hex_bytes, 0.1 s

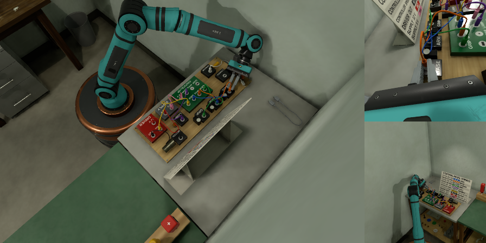R 176 966 641, -42 58 -70, -86 0 52, 11. Camera 1019, -6 90 43, 100 7 0

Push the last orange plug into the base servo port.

7F7800808800800800FFF
